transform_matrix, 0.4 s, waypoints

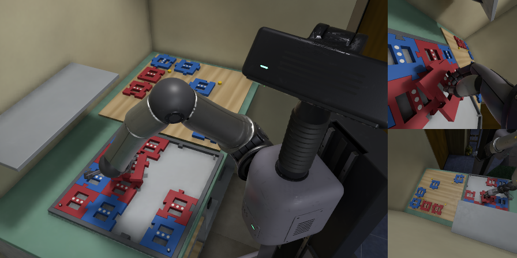R 377 -342 888, -12 -12 -98, -29 -94 16, 11, tips 12 32 105, 18 56 106, 3 55 107, -8 34 54. Base. Camera 372 321 1655, -23 -69 -69, -95 31 0
matrix: 0.948 -0.291 -0.125 0.377 -0.306 -0.944 -0.125 -0.342 -0.082 0.156 -0.984 0.888; gripper: 0.011; thumb: 0.012 0.032 0.105; index: 0.018 0.056 0.106; middle: 0.003 0.055 0.107; ring: -0.008 0.034 0.054
base: 0.000 0.000 0.000

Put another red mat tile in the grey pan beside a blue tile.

matrix: 0.839 -0.521 -0.155 0.404 -0.537 -0.840 -0.084 -0.201 -0.087 0.154 -0.984 0.881; gripper: 0.000; thumb: 0.013 0.044 0.101; index: 0.018 0.051 0.105; middle: 0.003 0.048 0.105; ring: -0.008 0.034 0.053
